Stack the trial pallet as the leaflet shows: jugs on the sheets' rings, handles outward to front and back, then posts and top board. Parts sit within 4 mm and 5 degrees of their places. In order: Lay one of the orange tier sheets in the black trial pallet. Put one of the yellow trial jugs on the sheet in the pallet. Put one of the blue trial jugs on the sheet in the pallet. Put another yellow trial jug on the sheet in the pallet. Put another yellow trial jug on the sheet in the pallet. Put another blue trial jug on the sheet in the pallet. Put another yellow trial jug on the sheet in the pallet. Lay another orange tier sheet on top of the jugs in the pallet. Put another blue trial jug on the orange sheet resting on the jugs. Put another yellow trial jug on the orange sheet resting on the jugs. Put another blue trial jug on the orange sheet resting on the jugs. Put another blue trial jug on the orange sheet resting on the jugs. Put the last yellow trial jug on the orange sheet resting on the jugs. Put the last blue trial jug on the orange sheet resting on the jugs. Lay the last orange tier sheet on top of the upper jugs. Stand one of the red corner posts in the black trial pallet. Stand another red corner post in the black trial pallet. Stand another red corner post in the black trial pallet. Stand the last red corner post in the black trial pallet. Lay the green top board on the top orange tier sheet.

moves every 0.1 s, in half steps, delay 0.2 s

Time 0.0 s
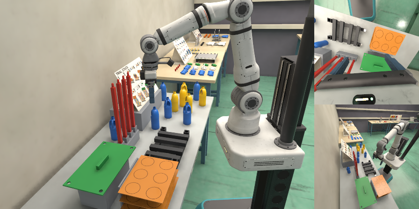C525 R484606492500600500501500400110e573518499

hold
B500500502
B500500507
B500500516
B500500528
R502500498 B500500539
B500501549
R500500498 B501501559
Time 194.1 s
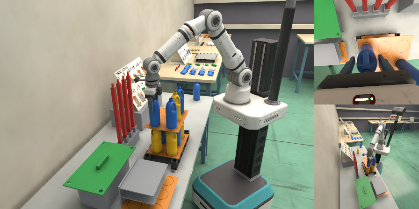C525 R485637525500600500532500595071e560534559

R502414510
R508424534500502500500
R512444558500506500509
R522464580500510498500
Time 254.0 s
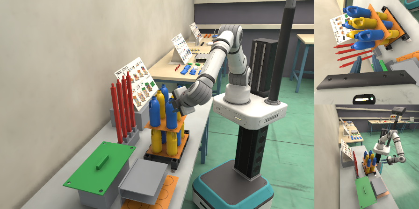C525 R506619484456554572533584457031e575553515

R494554432518470518500
R496558432516470520500
R496562434516470520500
R496562436514470520500
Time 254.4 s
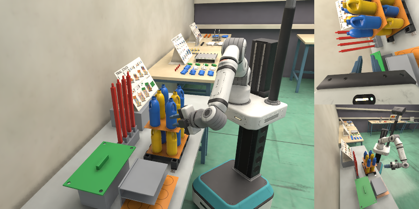C525 R505630470436537567529593476026e577565503

R498564438512470520500
R500564442510470522500
R502564446510470522500
R500566450510470522500
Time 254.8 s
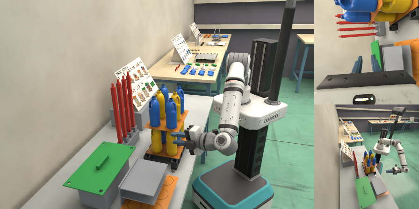C525 R505641458421523557520597489026e579576497

R500568454508472522500
R500572456506474520500
R502576462502482512500
R502576468
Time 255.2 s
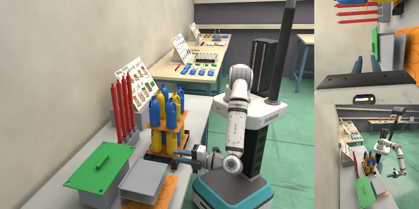C525 R505657446408504539504600499026e581595489

R502566476
R502554484
R502538490
R502526494
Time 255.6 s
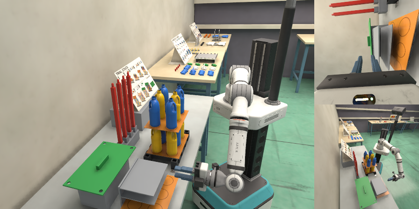C525 R505670440406500534500600499026e582608487

hold
hold
hold
R500500500
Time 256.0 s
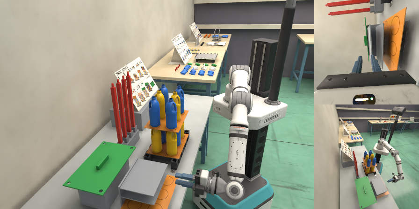C525 R506676439406500533500600499026e582615486

hold
R500508500e498510500
R500522500e498524500
R500538500e500538500
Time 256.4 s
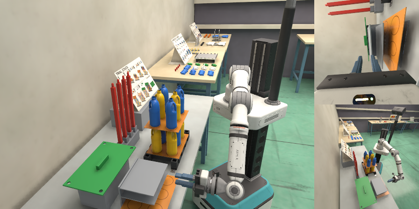C525 R506677439406501533500600499026e582616486

R500548500e500548500
R500556502e500556500
R500552500e500552500
R500548500e500548500
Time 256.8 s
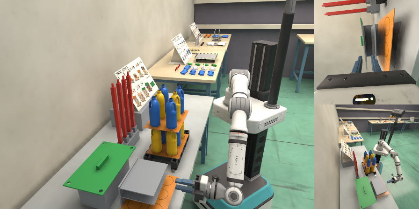C525 R506685439406501533500600499026e582623486

R500544500e498546500
R500546500e500546500
R500546500e500546500
R500544500e500544500
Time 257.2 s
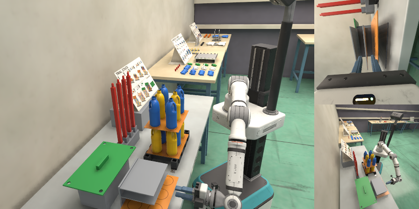C525 R506695439406501533500600499026e582633486

R500534500e500534500
R500520500e500522500
hold
hold
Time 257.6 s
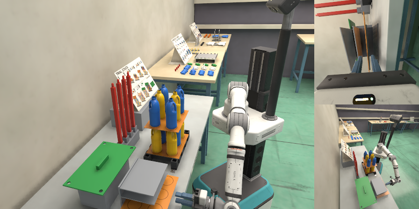C525 R506704439406501533500600499026e582642486

hold
R496500502
R490500504502498500500
R480500508
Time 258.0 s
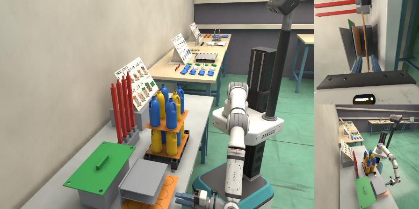C525 R506704439406501533500600499026e582643486

R474502510
R470500510
R472500510
R478500508
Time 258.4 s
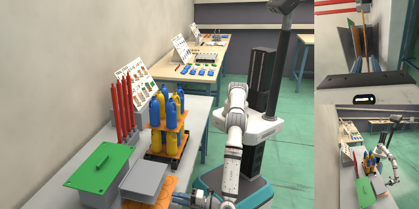C525 R501704440405500532500600500026e580643487

R486500506
hold
hold
hold
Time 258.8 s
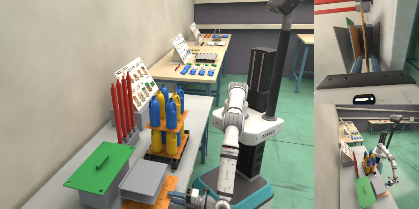C525 R497704442405500533500600500026e577643488

R500500500500500500474
hold
hold
hold
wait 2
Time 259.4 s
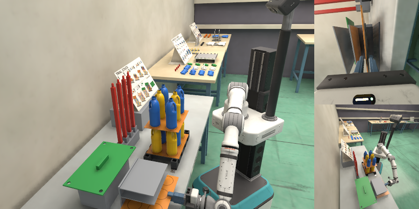C525 R497704442405500532500600500007e577643488

hold
R500500500
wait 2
R500496500
R500494500
R500490500
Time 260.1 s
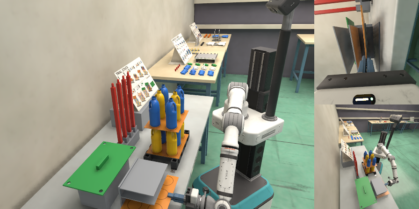C525 R497704442405500532500600500002e577643488

R500490500
R500492498
R500494498
R508496496500500502500
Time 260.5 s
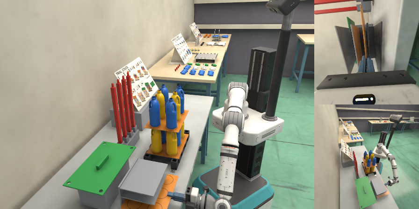C525 R497702441405500532500600500002e577641488

R518496494
R530498490
R542498486
R556498480
